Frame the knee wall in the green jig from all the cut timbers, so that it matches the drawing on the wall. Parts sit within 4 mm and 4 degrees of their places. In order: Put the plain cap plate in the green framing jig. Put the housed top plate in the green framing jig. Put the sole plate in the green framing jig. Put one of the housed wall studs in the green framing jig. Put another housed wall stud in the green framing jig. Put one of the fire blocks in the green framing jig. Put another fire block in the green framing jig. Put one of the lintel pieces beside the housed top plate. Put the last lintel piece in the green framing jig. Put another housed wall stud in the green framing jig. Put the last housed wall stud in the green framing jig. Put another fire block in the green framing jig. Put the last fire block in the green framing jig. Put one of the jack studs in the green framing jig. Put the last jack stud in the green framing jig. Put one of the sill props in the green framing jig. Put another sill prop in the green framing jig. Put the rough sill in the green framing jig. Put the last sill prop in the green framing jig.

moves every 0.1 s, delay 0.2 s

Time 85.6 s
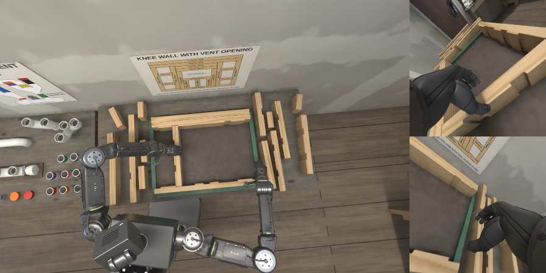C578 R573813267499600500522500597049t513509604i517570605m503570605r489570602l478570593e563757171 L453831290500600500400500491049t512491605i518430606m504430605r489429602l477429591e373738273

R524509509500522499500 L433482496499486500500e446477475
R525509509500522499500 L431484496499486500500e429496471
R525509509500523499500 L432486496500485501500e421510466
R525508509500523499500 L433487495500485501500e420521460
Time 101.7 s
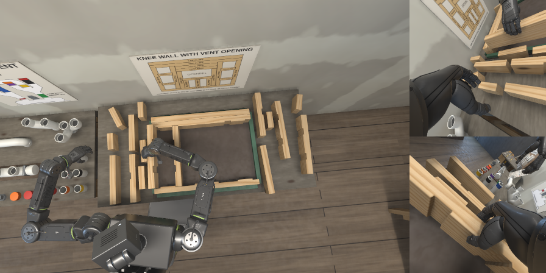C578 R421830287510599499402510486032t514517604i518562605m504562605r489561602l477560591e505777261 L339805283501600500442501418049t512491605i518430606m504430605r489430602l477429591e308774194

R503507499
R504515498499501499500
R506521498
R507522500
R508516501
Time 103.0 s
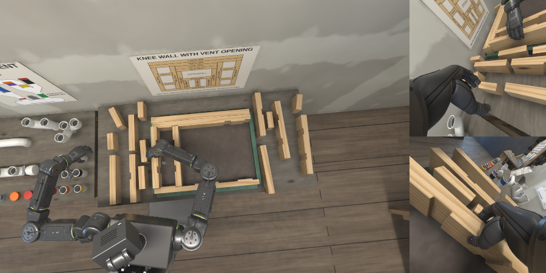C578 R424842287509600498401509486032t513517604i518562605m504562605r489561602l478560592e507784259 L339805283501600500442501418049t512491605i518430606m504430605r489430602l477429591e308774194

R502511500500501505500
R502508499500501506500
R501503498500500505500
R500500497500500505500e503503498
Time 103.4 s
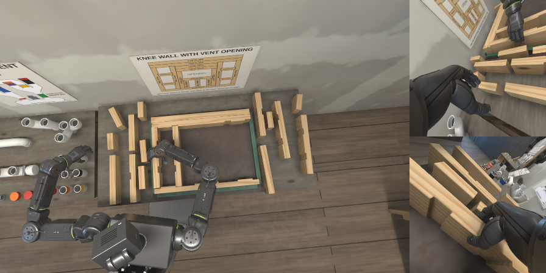C578 R425846287505600497401504486032t513517604i518562605m504562605r490562602l478561592e508787258 L339805283501600500442501418049t512491605i518430606m504430605r489430602l477429591e308774194

R500499496
R499501496500500499500
R497502497500500495500
R497501498500500495500
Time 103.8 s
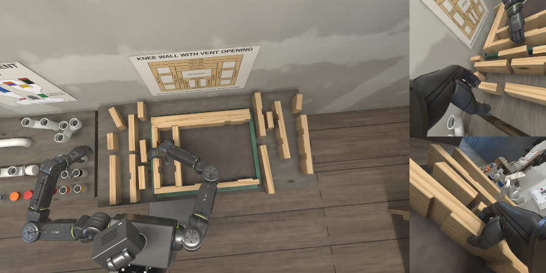C578 R425847287500600497401500486032t513517604i518562605m504562605r490562602l478561592e509789256 L339805283501600500442501418049t512491605i518430606m504430605r489430602l477429591e308774194

hold
hold
R500499499
hold
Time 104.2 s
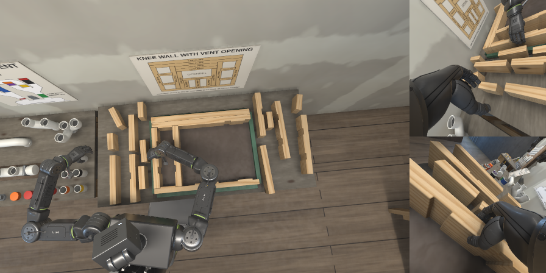C578 R424848287505600497401505486032t513517604i518562605m504562605r490561602l478561592e507788257 L339805283501600500442501418049t512491605i518430606m504430605r489430602l477429591e308774194

hold
R500500499t501520495i499490498m500494499r500498500l500499500 L502502502500502500500
Rt500501500i500499500m500499500r500499500l500501500 L504505506500506500500
Rt500499500i500501500m500501500r500501500 L506511513500511500500
R500498499t500499500i500502500m500502500r500502500l500502500 L508515520500516500500
R501494499i500503500m500503500r500503500l500503500 L509518524501520500500
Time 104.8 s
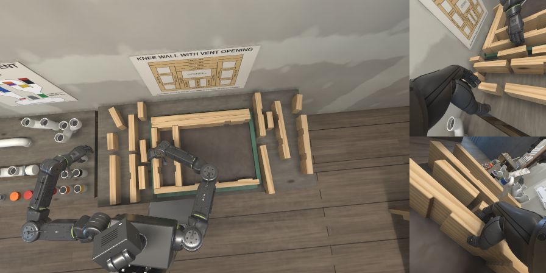C578 R424848286505600497401505486035t513515605i518562605m504562606r490562603l478561592e507788257 L339807285501600500439500421049t512491605i518430606m504430605r489430602l477429591e308772197

R501488499t500499499i500503500m500503500r500504500l500503500 L509520526501522500500
R501482498t500492499i500508500m500508500r500508500l500508500 L510520527501523500500
R501476498501500501500m500506500r500506500l500506500 L510521527501523501500
R502466498502500502500t500496500i500503500m500503500l500505500e504493502 L510521528501523501500e512479553
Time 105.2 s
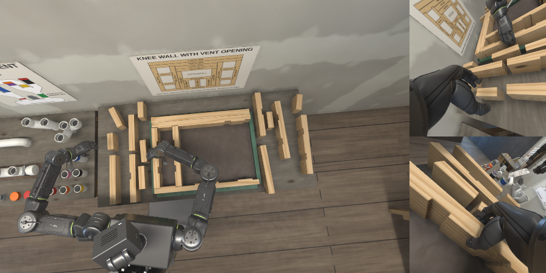C578 R424846287505600497401505486041t513512604i518566605m504566606r490565603l478565592e508787258 L342813293501600500422501438049t512491605i518430606m504430605r489430602l477429591e307764210

R505458498502501503500t500501501i500499500l499502500e514479502 L510522528501523500500e516487553
R517459495502505503500 L512523528500523500500
R531466491502509503500t500502500 L512524527501522500500
R547475488501513502500 L511525523501519500500
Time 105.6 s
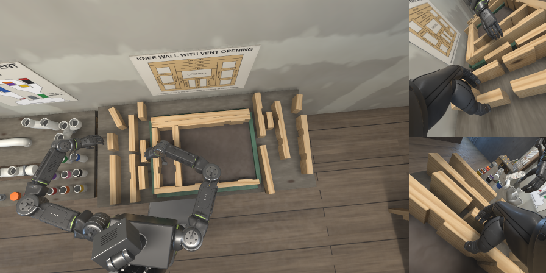C578 R424834286503600499401503487050t513507604i518570605m504570606r490570603l477571592e513780258 L345821303501600499407500462049t512491605i518430606m504430605r489430602l477429591e312758229

R557480486500517501500 L510528518501515500500
R563485484499519500500 L506532512501509501500
R564488483499520500500e556486460 L503533506
R565489483499520500500 L501529501
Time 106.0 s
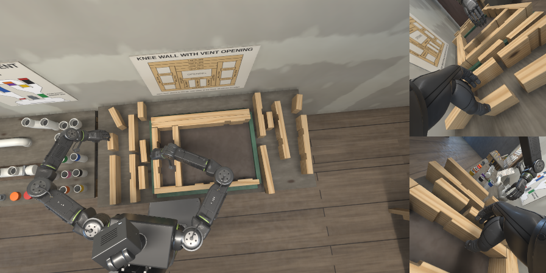C578 R440825283501600501400500504048t513509604i518570605m504570606r490570603l477571592e532776249 L349831312501600499401501483049t512491605i518430606m504430605r489430602l477429591e320761243

R566489483499520500500 L501521499
R567488483499520499500 L501512498
R568488484499520499500 L501504499500500500500
R567487484499520499500 L501500499
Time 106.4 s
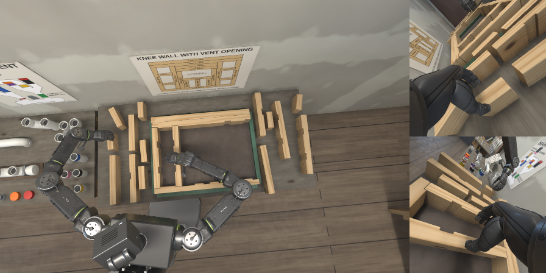C578 R463821277500600501404500528048t513509604i518570605m504570606r490570603l477571592e551771232 L349841313500600500401500485049t512491605i518430606m504430605r489430602l477429591e322765246

R567487484499520500500
R566487485499520500500
R566488485500520500500
R566488485500520499500
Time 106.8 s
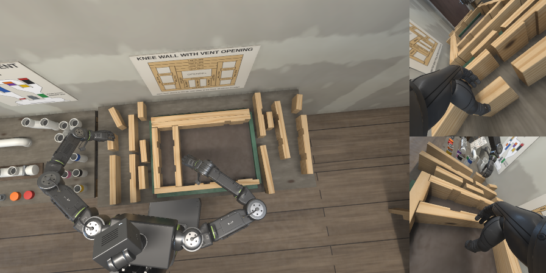C578 R483817273501600500412500547048t513509604i518570605m504570606r490570603l477571592e560768215 L349841313501600499401500486049t512491605i518430606m504430605r489430602l477429591e322765246

R567488485499520499500
R567488485499520499500
R567489484499520500500
R566489483500520500500
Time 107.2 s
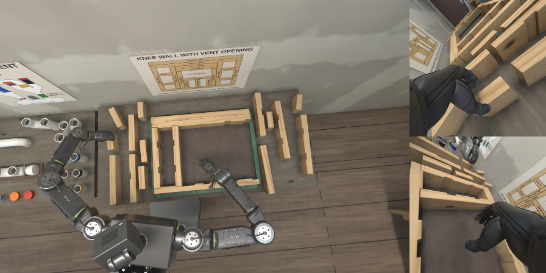C578 R505813268500600500426500567048t513509604i518570605m504570606r490570603l477571592e565762192 L349841313500600500401500485049t512491605i518430606m504430605r489430602l477429591e322765246

R565489483500520500500e494493455
R563488483500519499500e492496461
R559488485500518499500
R547490487499515499500
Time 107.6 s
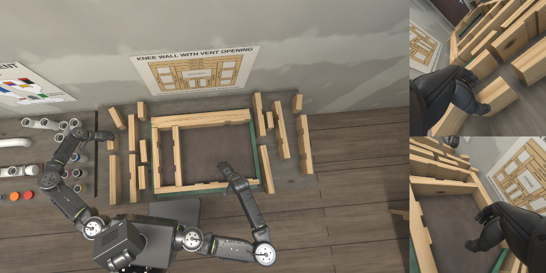C578 R531808262500600500446500584048t513509604i518570605m504570606r490570603l477571592e563758170 L349841313500600500401500485049t512491605i518430606m504430605r489430602l477429591e322765246

R532493491499511500500
R518496495
hold
hold
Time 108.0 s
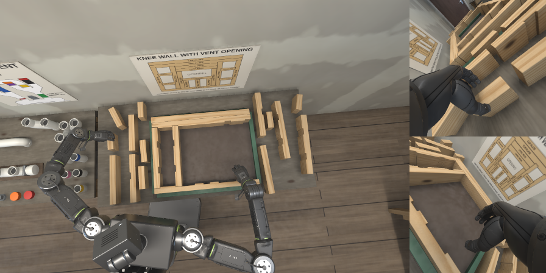C578 R546805258500600499461501592048t513509604i518570605m504570606r490570603l477571592e561757164 L349841313500600500401500485049t512491605i518430606m504430605r489430602l477429591e322765246

hold
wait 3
R498499499
hold
hold
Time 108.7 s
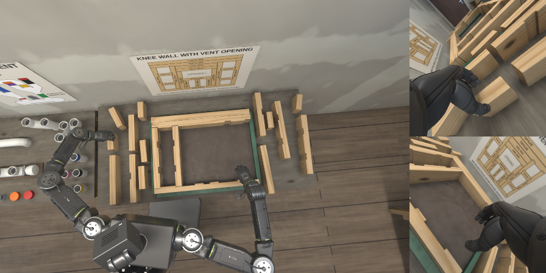C578 R548805258500600499462501593048t513509604i518570605m504570606r490570603l477571592e561757164 L349841313500600500401500485049t512491605i518430606m504430605r489430602l477429591e322765246

hold
R500500499
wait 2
L500502498
L500506497
L500511497501501500500
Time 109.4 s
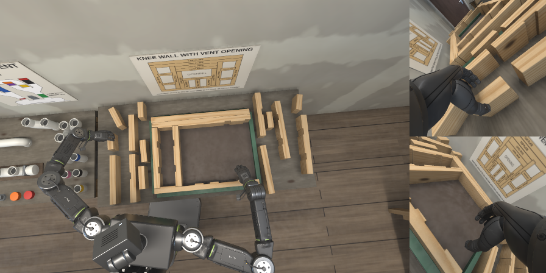C578 R547805258500600499462501593048t513509604i518570605m504570606r490570603l477571592e561757164 L349841313500600500401500485049t512491605i518430606m504430605r489430602l477429591e322765246

L500516497
L500519498
L500520498
L501516499
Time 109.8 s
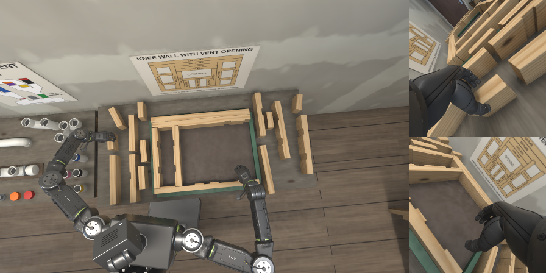C578 R547805258500600499462501593048t513509604i518570605m504570606r490570603l477571592e561757164 L349847312500600500401500486049t512491605i518430606m504430605r489430602l477429591e323768247

L500511499
Le501507500
hold
hold
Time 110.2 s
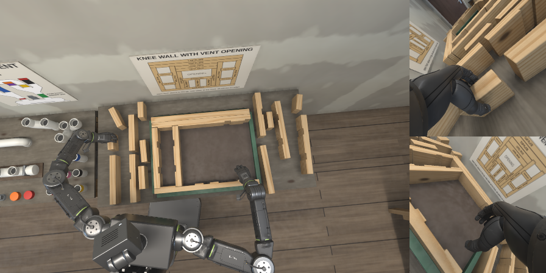C578 R547805258500600499462501593048t513509604i518570605m504570606r490570603l477571592e561757164 L349851312500600500401500486049t512491605i518430606m504430605r489430602l477429591e324770248

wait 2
Lt500496500i500504500m499505500r500505500l499506500
hold
L501499499t500496500i500505500m500505500r500505500l500506500
Lt500496500i500506500m500505500r500505500l500506500
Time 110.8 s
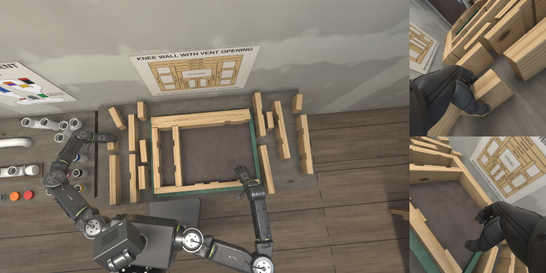C578 R547805258500600499462501593048t513509604i518570605m504570606r490570603l477571592e561757164 L349851312500600500401500486047t512491605i518431606m504431605r489431602l477430592e324771248

Lt500496500i500506500m500505500r500505500l500506500
Lt500496500i500507500m500505500r500505500l500506500
Lt500494499i499505499m500502499r500507500
Lt502478495i499511497m500504498r500505500l500501500
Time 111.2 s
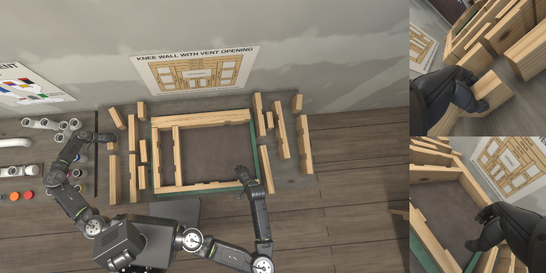C578 R547805258500600499462501593048t513509604i518570605m504570606r490570603l477571592e561757164 L350851312500600500401500486036t513487605i518438606m503438606r489438602l477439591e324771247

L499500499t503464487i499517494m500507497r501504499l500501500
Lt504461484i500520493m501508497r501506498l500502500
Lt503461484i500522493m501510497
Lt502463485
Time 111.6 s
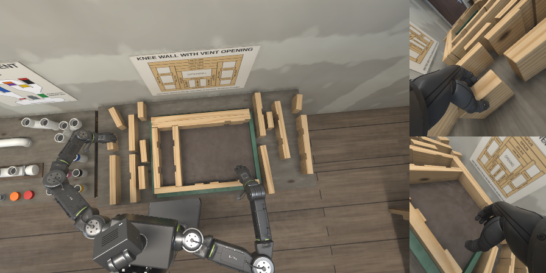C578 R547805258500600499462501593048t513509604i518570605m504570606r490570603l477571592e561757164 L349851312500600500401500486033t513485604i517440606m503440605r489440603l477441592e324771247

Ll501502500
hold
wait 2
L500497499
L500493499500502500500
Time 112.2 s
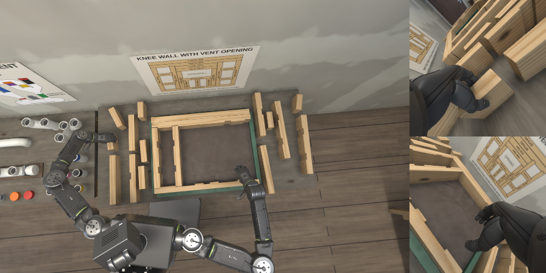C578 R547805258500600499462501593048t513509604i518570605m504570606r490570603l477571592e561757164 L349851312500600500401500486032t515484604i519439606m504440605r489441602l477442592e324771247

L500485499500503500500t500462484
L500475500500505500500
L501463500500504500500
L501452500
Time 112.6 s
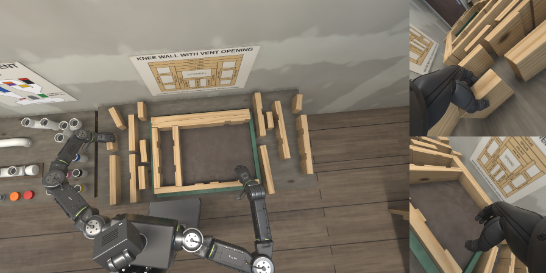C578 R547805258500600499462501593048t513509604i518570605m504570606r490570603l477571592e561757164 L349847312500600500401500489032t514484605i519439606m504440605r489441602l477442592e323769247

L501446500
Re500500501 L500444499e492478491
L500451499
L500463499
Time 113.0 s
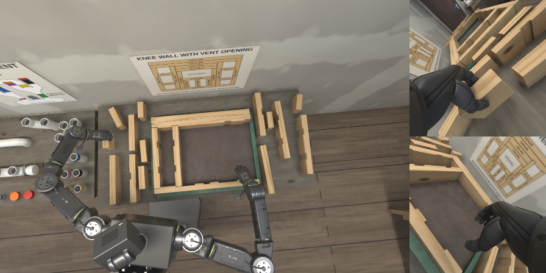C578 R547805258500600499462501593048t513509604i518570605m504570606r490570603l477571592e561757164 L350833312500600501400500491032t514484605i519439606m504440605r489441602l477442592e321765244

L500477499
L500488499
hold
Lt499462485m500510498
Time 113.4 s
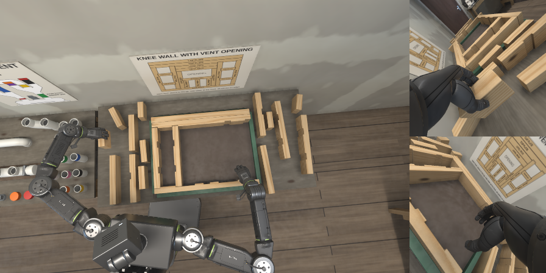C578 R547805258500600499462501593048t513509604i518570605m504570606r490570603l477571592e561757164 L350820312500600500400500491032t514484605i519439606m504440605r489441602l477442592e319759242

hold
hold
L505499496500498500500
L512499493500495501500
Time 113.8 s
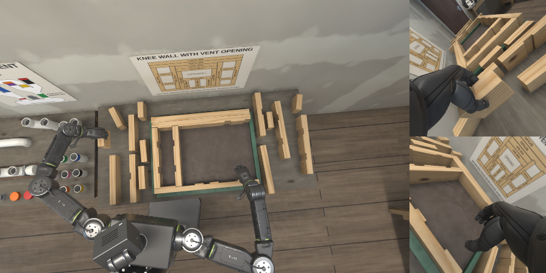C578 R547805258500600499462501593048t513509604i518570605m504570606r490570603l477571592e561757164 L350820312500600500400500491032t513484605i519440606m503440605r489441602l477441592e319759242

L523498487499489502500
L534498481499484502500
L542498477499480502500
L545499475499479501500
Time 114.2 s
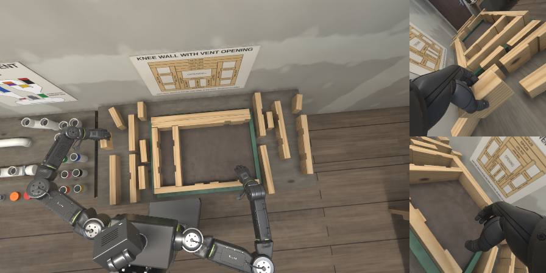C578 R547805258500600499462501593048t513509604i518570605m504570606r490570603l477571592e561757164 L355820310498600499401498483032t513484605i519440606m503440605r489441602l477441592e317759239

L546499475498478501500e495494488
L547499475498478501500
L547498475498478501500
L547498475498478501500
